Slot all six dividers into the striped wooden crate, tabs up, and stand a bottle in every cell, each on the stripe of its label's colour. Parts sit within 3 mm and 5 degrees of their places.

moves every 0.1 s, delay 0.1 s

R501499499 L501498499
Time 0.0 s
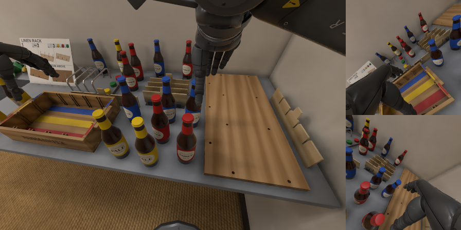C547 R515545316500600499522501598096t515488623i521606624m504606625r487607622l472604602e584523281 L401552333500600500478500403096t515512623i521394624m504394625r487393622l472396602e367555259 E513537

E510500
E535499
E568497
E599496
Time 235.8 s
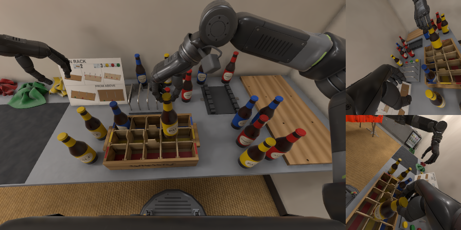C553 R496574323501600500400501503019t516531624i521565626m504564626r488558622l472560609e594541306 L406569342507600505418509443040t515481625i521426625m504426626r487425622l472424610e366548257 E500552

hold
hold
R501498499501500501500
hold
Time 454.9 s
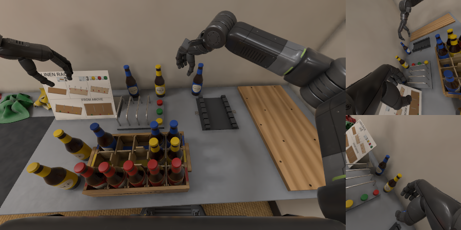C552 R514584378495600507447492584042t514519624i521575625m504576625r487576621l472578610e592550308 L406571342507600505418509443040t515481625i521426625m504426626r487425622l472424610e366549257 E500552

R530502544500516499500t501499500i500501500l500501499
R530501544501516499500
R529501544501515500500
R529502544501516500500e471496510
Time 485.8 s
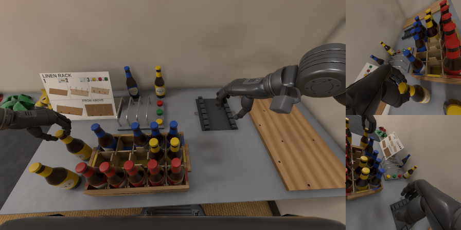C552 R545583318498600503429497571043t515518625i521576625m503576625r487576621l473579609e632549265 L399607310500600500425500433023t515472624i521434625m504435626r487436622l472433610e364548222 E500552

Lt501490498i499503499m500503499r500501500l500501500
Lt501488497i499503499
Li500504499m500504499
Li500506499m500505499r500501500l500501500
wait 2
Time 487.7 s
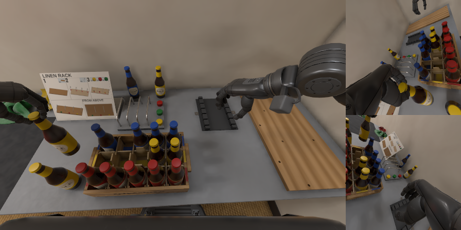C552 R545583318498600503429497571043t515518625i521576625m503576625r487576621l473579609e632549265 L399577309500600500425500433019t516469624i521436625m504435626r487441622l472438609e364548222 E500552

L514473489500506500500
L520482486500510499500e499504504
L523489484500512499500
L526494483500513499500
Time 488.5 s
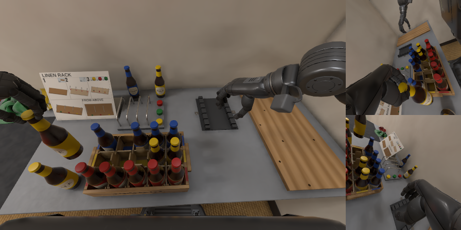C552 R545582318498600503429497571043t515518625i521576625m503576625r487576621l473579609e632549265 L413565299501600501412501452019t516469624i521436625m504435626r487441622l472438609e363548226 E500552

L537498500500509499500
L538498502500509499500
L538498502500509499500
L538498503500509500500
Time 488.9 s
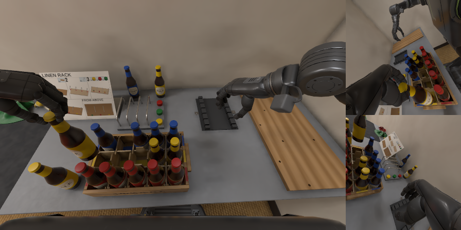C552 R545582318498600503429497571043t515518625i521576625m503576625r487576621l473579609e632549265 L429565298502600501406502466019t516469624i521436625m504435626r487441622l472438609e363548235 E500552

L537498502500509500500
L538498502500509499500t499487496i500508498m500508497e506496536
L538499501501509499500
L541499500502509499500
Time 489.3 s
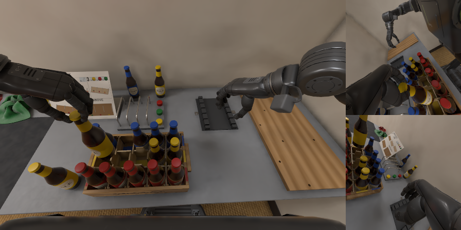C552 R545583318498600503429497571043t515518625i521576625m503576625r487576621l473579609e632549265 L443566298502600500403503478019t515469624i521436625m504435626r487441622l472438609e364548250 E500552

L544500500503510499500
L544500500504509499500
L539501500504508499500
L526504499502505499500
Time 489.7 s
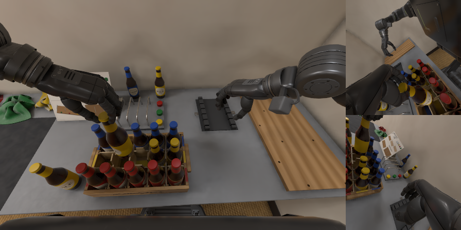C552 R545583318498600502429497571043t515518625i521576625m503576625r487576621l473579609e632550265 L460567299504600504401504491019t515469624i521436625m503435626r487441622l472438609e369548267 E500552

L512507498
L502508498e498498498
L499506499501500500500
hold
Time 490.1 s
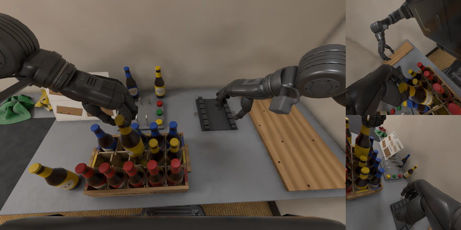C552 R545583318498600502429497571043t515518625i521576625m503576625r487576621l473579609e632550265 L467570298504600505400505495019t515469624i521436625m503435626r487441622l472438609e371548273 E500552

hold
hold
hold
hold
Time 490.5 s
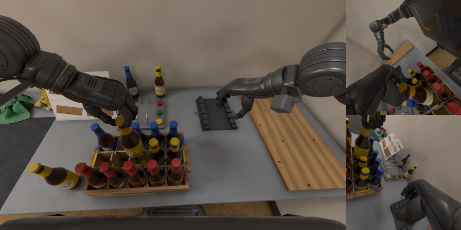C552 R545583318498600503429497571043t515518625i521576625m503576625r487576621l473579609e632549265 L467571298504600506400505495019t515469624i521437625m503435626r487441622l472438609e371547272 E500552

L499498499
L499498498
hold
hold
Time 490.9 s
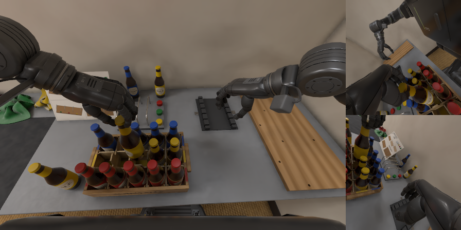C552 R545583318498600502429497571043t515518625i521576625m503576625r487576621l473579609e632549265 L467571298504600506400505495019t515469624i521437625m503435626r487441622l472438609e371547272 E500552

hold
hold
hold
hold
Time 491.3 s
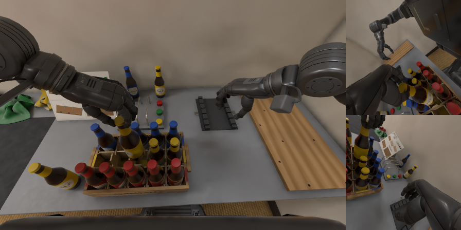C552 R545583318498600502429497571043t515518625i521576625m503576625r487576621l473579609e632549265 L467571298504600506400505495018t515469624i521437625m503435626r487441622l472438609e371547272 E500552

hold
hold
L500499500
L500501500
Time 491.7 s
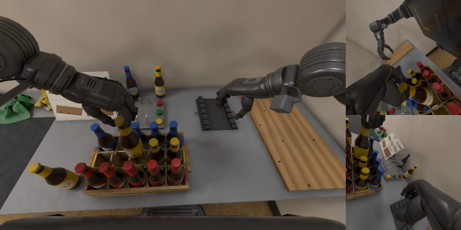C552 R545583318498600502429497571043t515518625i521576625m503576625r487576621l473579609e632549265 L467571298504600506400505495019t515469624i521437625m503435626r487441622l472438609e371547272 E500552

L500503500t501487496i500506498m501509496
L500504500
L500505500
L500505500
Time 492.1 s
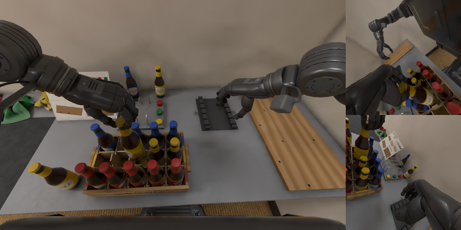C552 R545583318498600502429497571043t515518625i521576625m503576625r487576621l473579609e632549265 L467573298504600506400505495018t515469624i522437625m504435626r487441622l472438609e371548272 E500552

L500505500
L500505500
L500505500
L500505500
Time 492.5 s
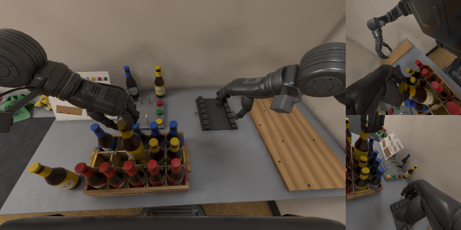C552 R545583318498600502429497571043t515518625i521576625m503576625r487576621l473579609e632549265 L467576298504600506400505495018t515469624i522437625m504435626r487441622l472438609e371549271 E500552

L501503500
L501501499
L500499499
hold
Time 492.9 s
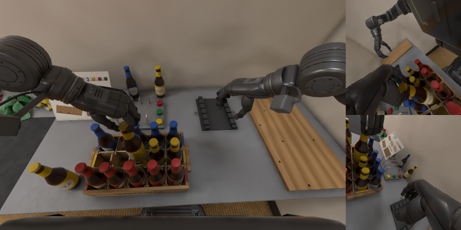C552 R545583318498600502429497571043t515518625i521576625m503576625r487576621l473579609e632549265 L467578299504600506400505495018t515469624i522437625m504435625r487441622l472438609e371550271 E500552

hold
L500498500
hold
hold
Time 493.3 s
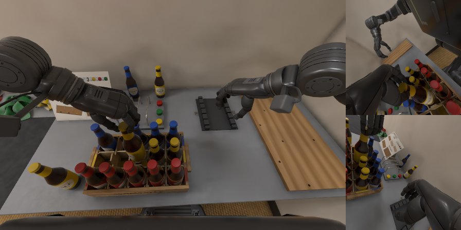C552 R545583318498600502429497571043t515518625i521576625m503576625r487576621l473579609e632549265 L467578299504600506400505495018t515469624i522437625m504435625r487441622l472438609e370550271 E500552

hold
hold
hold
hold
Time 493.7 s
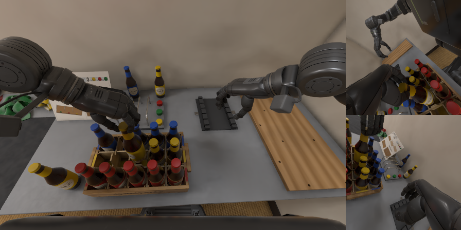C552 R545583318498600502429497571043t515518625i521576625m503576625r487576621l473579609e632549265 L467578299504600506400505495018t515469624i522437625m504435625r487441622l472438609e370550271 E500552

L500499499
L500500499
L500502499
L500503500
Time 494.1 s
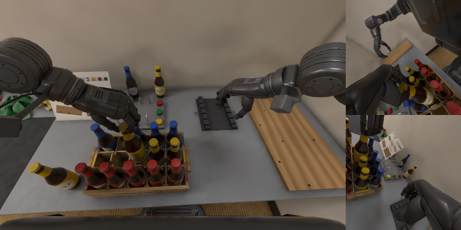C552 R545583318498600502429497571043t515518625i521576625m503576625r487576621l473579609e632549265 L467578299504600506400505495018t515469624i522437625m504435625r487441622l472438609e370550271 E500552

L500504500
L500504500
L500505499
L500506499
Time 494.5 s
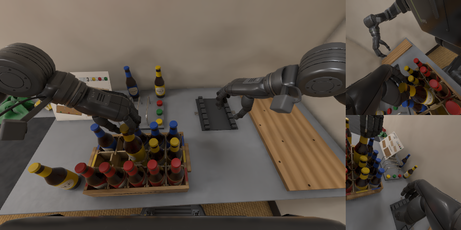C552 R545583318498600502429497571043t515518625i521576625m503576625r487576621l473579609e632549265 L467581299504600506400505495018t515469624i522437625m504435625r487441622l472438609e370551270 E500552

L500506499
L500506500
L500505500
L500503500
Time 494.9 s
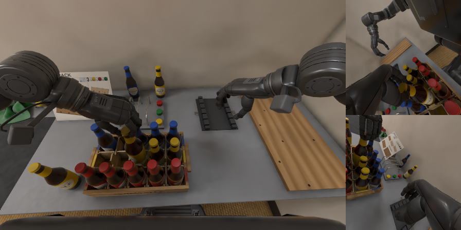C552 R545583318498600502429497571043t515518625i521576625m503576625r487576621l473579609e632549265 L467584298504600506400505495018t515469624i522437625m504435625r487441622l472438609e370552270 E500552

hold
hold
hold
hold
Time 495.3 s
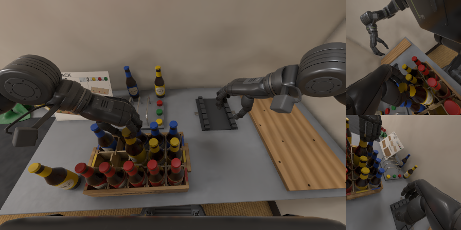C552 R545583318498600502429497571043t515518625i521576625m503576625r487576621l473579609e632549265 L467585299504600506400505495018t515469624i522437625m504435625r487441622l472438609e370553269 E500552

hold
hold
hold
hold
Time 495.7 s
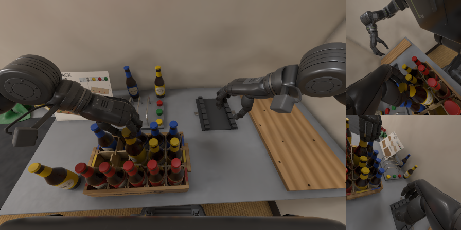C552 R545583318498600502429497571043t515518625i521576625m503576625r487576621l473579609e632549265 L467585299504600506400505495018t515469624i522437625m504435625r487441622l472438609e370553269 E500552

L500499500
L500500500
L500502500
L500502500
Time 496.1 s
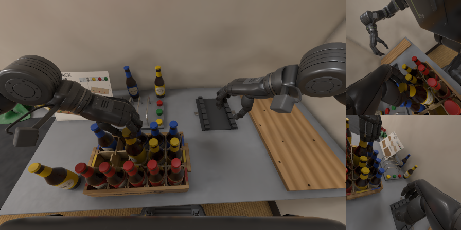C552 R545583318498600502429497571043t515518625i521576625m503576625r487576621l473579609e632549265 L467586299504600506400505495018t515469624i522437625m504435625r487441622l472438609e370553269 E500552

L500503499
L500503499
L500503500i499506498m501510495
L500502500
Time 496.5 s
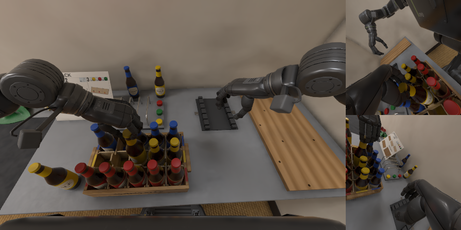C552 R545583318498600502429497571043t515518625i521576625m503576625r487576621l473579609e632549265 L467588299504600506400505495018t515469624i522437625m504435625r487441622l472438609e370554269 E500552

L500501500
L500500499
hold
hold
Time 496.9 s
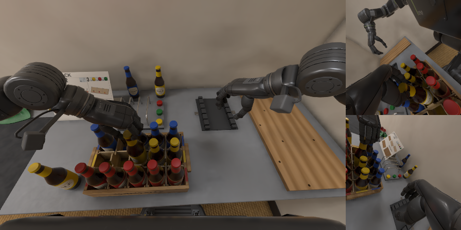C552 R545583318498600502429497571043t515518625i521576625m503576625r487576621l473579609e632549265 L467589299504600506400505495018t516470624i521437625m504436625r487441622l472438609e370554269 E500552

L500498500
hold
hold
hold
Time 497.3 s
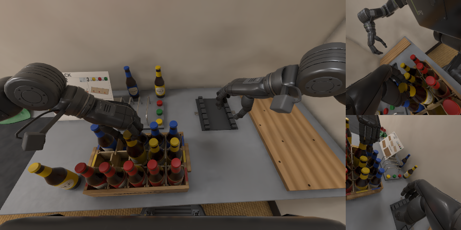C552 R545583318498600502429497571043t515518625i521576625m503576625r487576621l473579609e632549265 L467589299504600506400505495018t516470624i521437625m504436625r487441622l472438609e370554269 E500552

hold
hold
hold
hold
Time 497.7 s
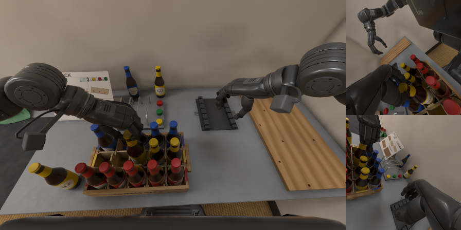C552 R545583318498600502429497571043t515518625i521576625m503576625r487576621l473579609e632549265 L467589299504600506400505495018t516470624i521437625m504436625r487441622l472438609e370554269 E500552

L500500499
L500504499
L500508499
L500510500
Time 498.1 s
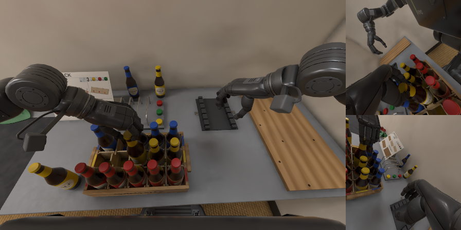C552 R545583318498600502429497571043t515518625i521576625m503576625r487576621l473579609e632549265 L467590299504600506400505495018t516470624i521437625m504436625r487441622l472438609e370555268 E500552

L500510500
L500511500
L500511499
L500511499
